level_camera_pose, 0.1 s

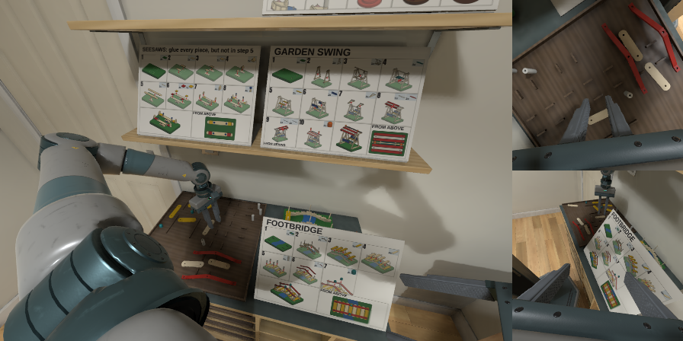R 272 404 123, -53 71 47, 66 0 75, 113. L -186 665 521, 10 99 -8, -59 0 -81, 33. Base. Head 42 36. Camera 747, 0 59 81, 100 0 0
R568601281447571547566500575113 L454666380510599492441500419033 B500500500 E500500

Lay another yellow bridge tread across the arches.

L440667385512599495459500409033
